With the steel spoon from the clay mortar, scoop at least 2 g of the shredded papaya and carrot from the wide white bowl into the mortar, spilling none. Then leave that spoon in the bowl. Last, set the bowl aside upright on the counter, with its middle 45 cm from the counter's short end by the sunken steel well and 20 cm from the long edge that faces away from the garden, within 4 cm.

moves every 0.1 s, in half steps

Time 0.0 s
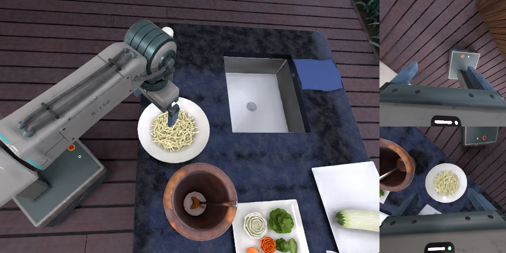C566 R493634318500600500427500568110e432580251 L324667477500600500573500432110e258563438

R496498499 L498498499
R496494499 L496494499
R498484499e501486502 L496486499e502488501
R498470499e501472502 L496472499e502474501
R496456499e501458502 L498458499e504458501
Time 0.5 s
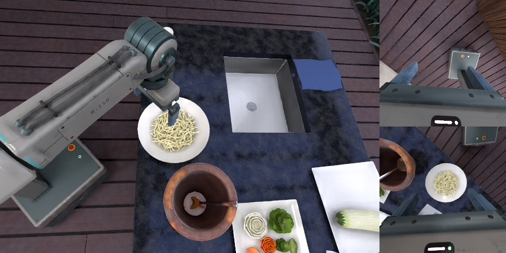C566 R493632318500600500427500568110e432578251 L324665477500600500573500432110e257561438

R496446499e499448504 L498446499e504450499
R496434499e496442507 L498436499e502444494
R498438499e498442506 L496438499e501446496
R496442499e499446504 L496444499e502448499
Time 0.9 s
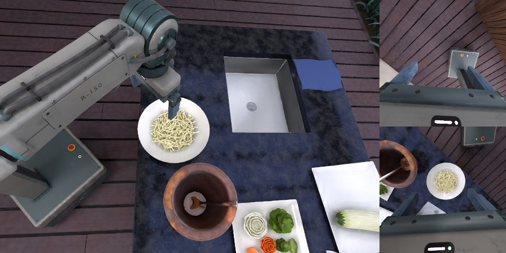C566 R493621318500600500427500568110e431568252 L324655477500600500573500432110e257552437

R496448499e501450502 L496448499e504450501
R498450499e502450501 L498452499e504450501
R498450499e501450502 L498450499e504450501
R499448498e501450502 L498450499e504450501
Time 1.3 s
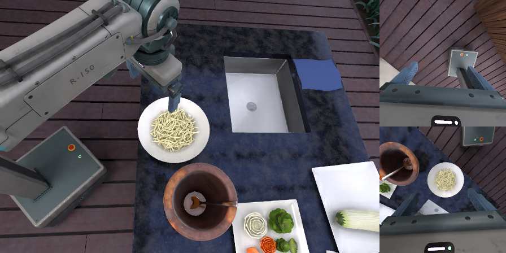C566 R493613318500600500427500568110e431559252 L324646477500600500573500432110e257543437

R497450497e501450502 L498450499e504450501
R496448499e501450502 L496450499e504450501
R496448499e501448502 L496448499e502450501
R496448499e501448502 L496448499e502450501
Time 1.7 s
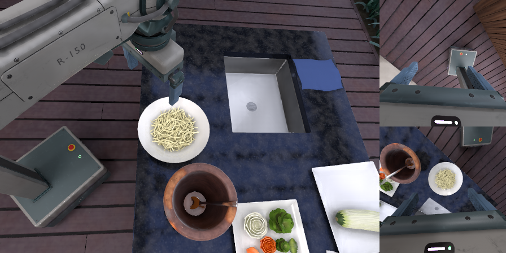C566 R493604318500600500427500568110e431551251 L324637477500600500573500432110e257534437

R496448499e501450502 L498450499e504450501
R496450499e501450502 L498450499e504450501
R498448499e501448502 L498450499e504450501
R498452499e504450501 L496454499e503450505
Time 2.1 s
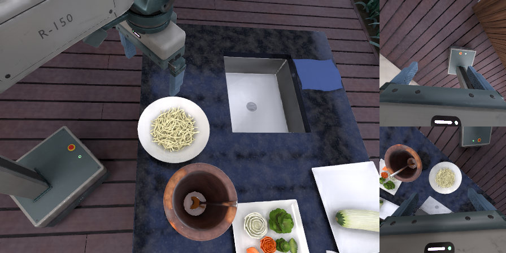C566 R493595318500600500427500568110e431542251 L324628477500600500573500432110e257526437

R496462499e506458500 L496464499e504456509
R496478499e504474499 L496478499e504472507
hold
hold
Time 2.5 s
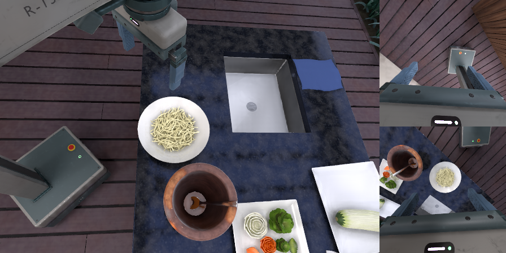C566 R493591318500600500427500568110e432537251 L324624477500600500573500432110e258520438

hold
R499494498
R505496491501502498500
R518498482503506497500
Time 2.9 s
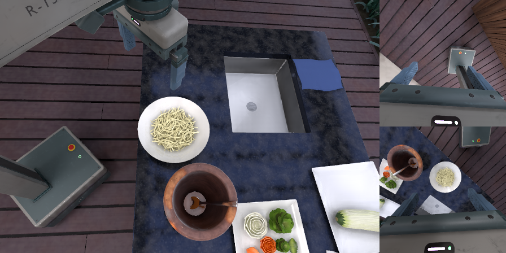C566 R493591318500600500427500568110e432537251 L324624477500600500573500432110e257520438

R534504470504510495500
R550510456507516492500
R566516444507520490500
R579526431507524490500
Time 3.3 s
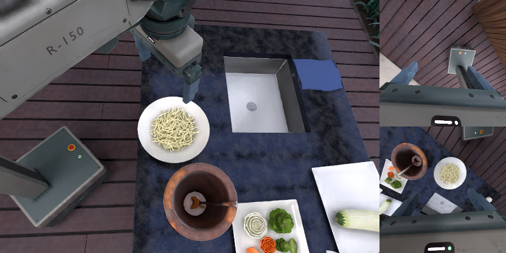C566 R501592312504600503433500574110e435545246 L323624477500600500573500432110e257520438

R586536419507530490500
R591550410509534490500
R595564405509538490500
R594582400506542493500
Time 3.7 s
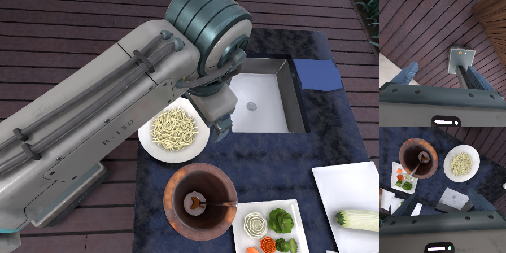C566 R518601297511599508449499586110e441562238 L324624477500600500573500432110e257520438

R588600399506544495500
R581616403504546499500
R570630410504546501500
R558642417501546504500
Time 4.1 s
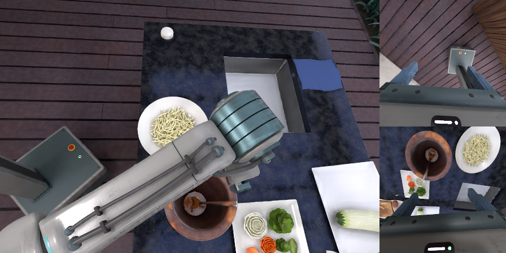C566 R534621280514599508474496596110e448586234 L324624476500600500573500432110e257520438

R544648429498542508500
R531650444497540510500
R519644456495536511500
R507636469495532511500
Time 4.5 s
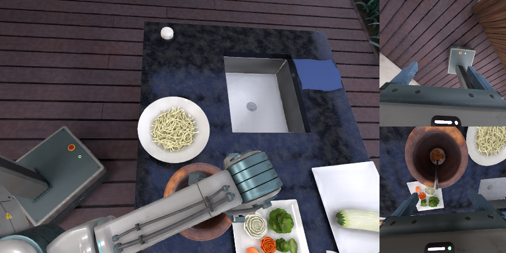C566 R541647269509599505499496600110e451608237 L324624477500600500573500432110e257520438

R500620479495526511500
R496604486495522511500 L496498499
R492582493495516509500
R492558498496512507500
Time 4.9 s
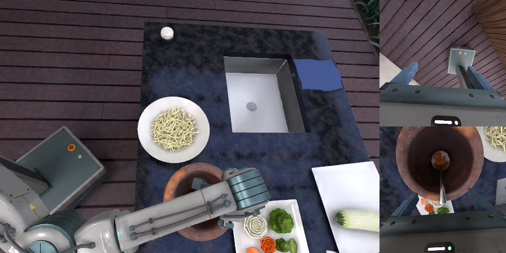C566 R542667266502600501513499599110e453623242 L324624476500600500573500432110e257520438

R492532498
R494512500
R494500500
hold
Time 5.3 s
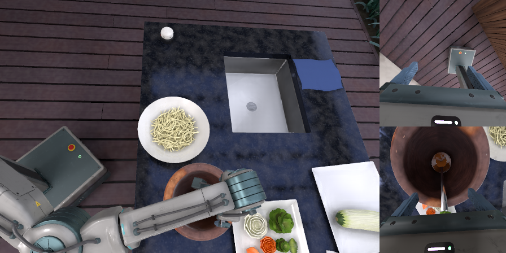C566 R541672266501600500516500599110e453626244 L324624476500600500573500432110e257520438

hold
hold
hold
hold
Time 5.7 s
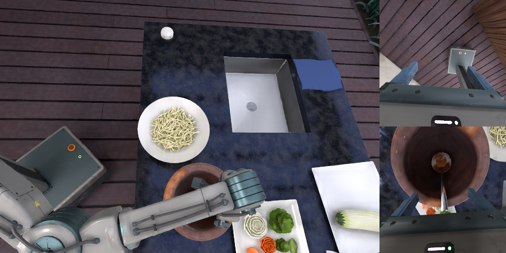C566 R541672266501600500516500599110e453626244 L324624476500600500573500432110e257520438

R494494500
R492492500
hold
hold
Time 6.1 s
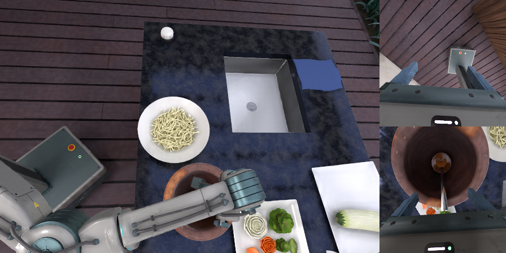C566 R541672266501600500516500599110e453625243 L324624476500600500573500432110e257520438

hold
hold
R496502499500500500460
R496506499500500500460
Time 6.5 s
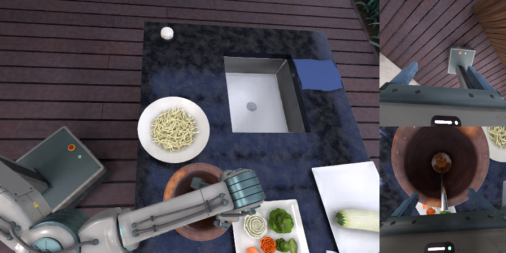C566 R541672266501600500516500599110e453625243 L324624476500600500573500432110e257520438

R496516501499500498460
R496524501
R496532501499500496500
R498538499499500496460
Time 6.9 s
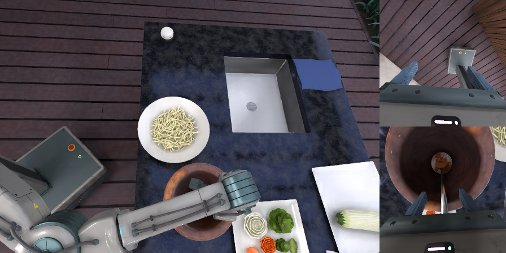C566 R541677266502600499516501599070e452627242 L324624476500600500573500432110e257520438

R498542499500500494460
R498544499500500494460
R500542500
R500542500
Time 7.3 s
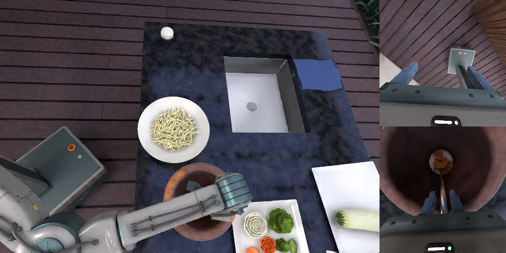C566 R541685266505600499516500599030e451629242 L324624476500600500573500432110e257520438

R500540500501500498500
R501540498
R501536498501500498500
R501532498
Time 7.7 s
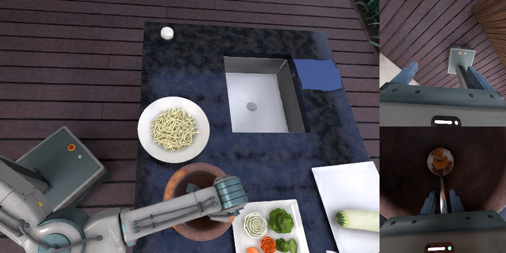C566 R542693266506600499516500599030e451634244 L324624477500600500573500432110e257520438

R501524498
R500514500
R498506499
hold
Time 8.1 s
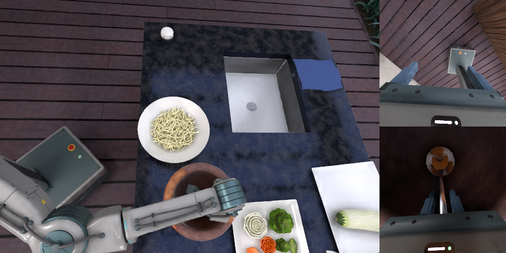C566 R543696266506600499516500599030e451637246 L324624476500600500573500432110e257520438

hold
R496496499499500498470
hold
hold
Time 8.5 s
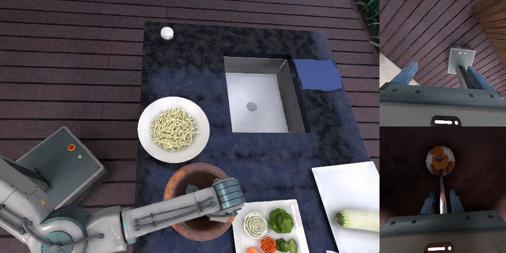C566 R543696266507600499516500599024e451637245 L324624476500600500573500432110e257520438

hold
R496496501
hold
hold
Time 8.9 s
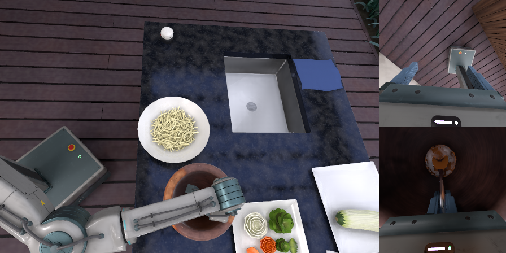C566 R543696266507600499516500599012e451637245 L324624476500600500573500432110e257520438

hold
hold
R498484501500498500500
R497472503500494500500
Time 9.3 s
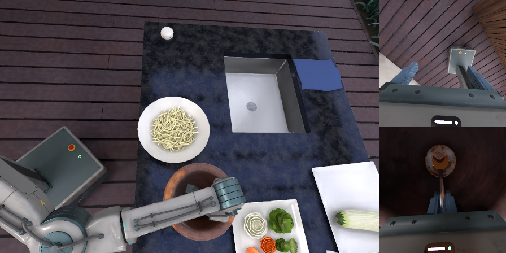C566 R543695266507600499515500599012e451637245 L324624476500600500573500432110e257520438

R497454510500484500500
R495444515500474500500
R496438522500464500500
R497440526500456500500
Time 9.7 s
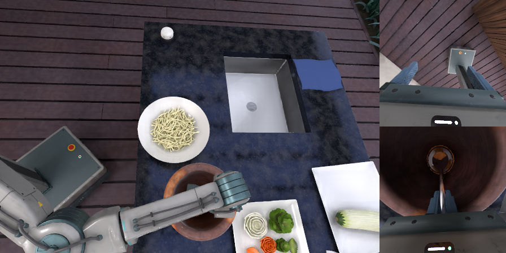C566 R543686269507600500499500600012e451633244 L324624476500600500573500432110e257520438

R493450529499452502500
R491460531498450501500
R489466532498450499500
R489468532498448499500
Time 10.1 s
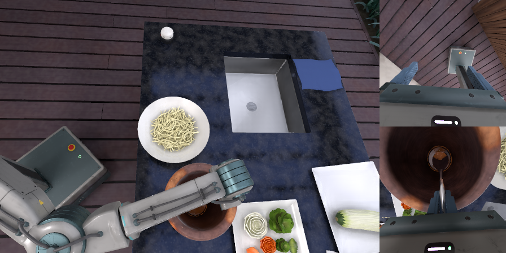C566 R542680274507600501468502595012e452632245 L324624477500600500573500432110e257520438

R487468531498448499500
R484466533498448499500
R482462534498450499500
R481458536499450498500
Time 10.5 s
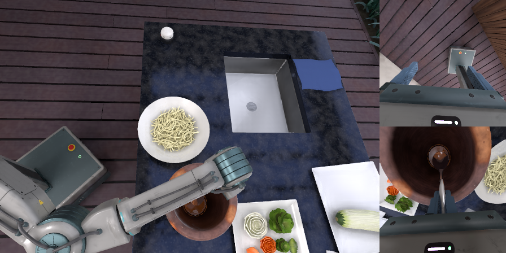C566 R540674280507600501440503580012e453631245 L324624476500600500573500432110e257520438

R482454539497448497500
R481452538495448496500
R482448541495450496500
R479444542495450494500
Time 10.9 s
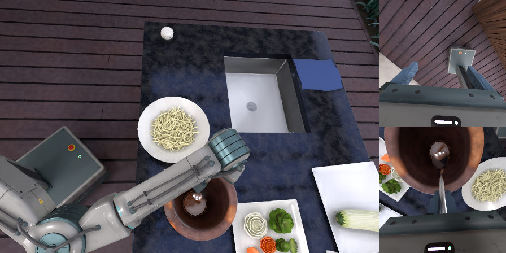C566 R537666287509600501418506557012e453629245 L324624476500600500573500432110e257520438

R481440544497450495500
R479440544496450493500
R476442545496450493500
R471446548496450493500
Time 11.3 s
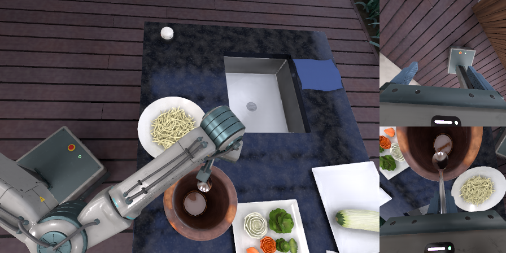C566 R534656295512599502405511529012e455628246 L324624476500600500573500432110e257520438

R464454550495450494500
R460464551495448494500
R454474551495448494500
R449484552493450496500
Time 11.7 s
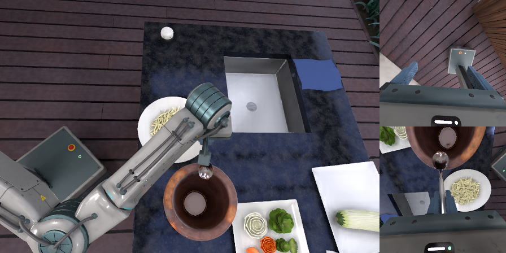C566 R527651305515599503401515498012e455628247 L324624477500600500573500432110e257520438

R443494552493450496500
R441504553493450496500
R435512552493448496500
R433520551491450495500
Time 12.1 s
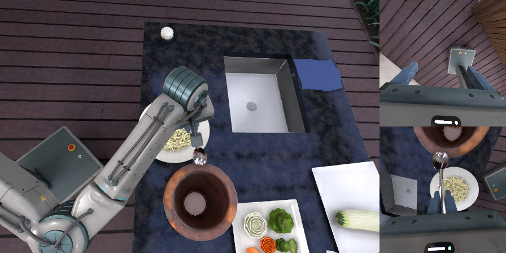C566 R517652314517598503407517467012e454630247 L324624476500600500573500432110e258520438

R429524550491450495500
R427530551491450495500
R423536548491450495500
R422540546491450495500
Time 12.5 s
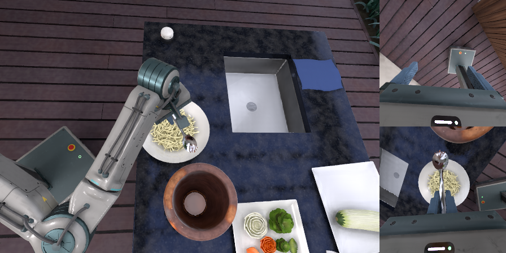C566 R505658323520598503423517439012e453634247 L324624477500600500573500432110e258520438

R422544540492450493500
R421544535492450493500
R418548530489450495500
R415548525489450495500
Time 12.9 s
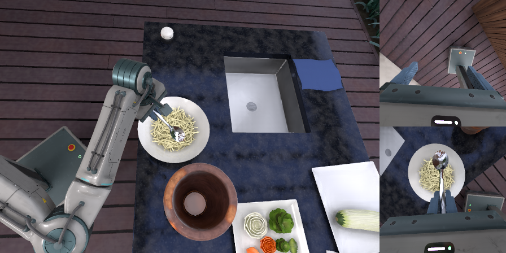C566 R491667329523597503446515417012e450640246 L324624476500600500573500432110e258520438

R415552521489450495500
R416554515489450495500
R416556511488450497500
R414558508488450497500
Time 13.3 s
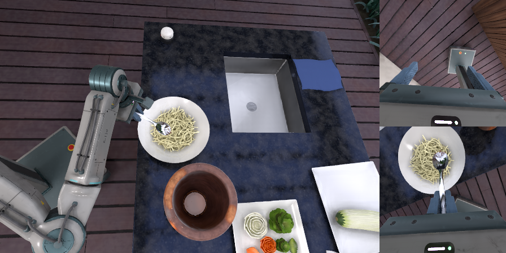C566 R476677332525597504474510404012e444649246 L324624477500600500573500432110e258520438

R412558503489450495500
R413560499489452495500
R420556497489456495500
R428550496488460497500
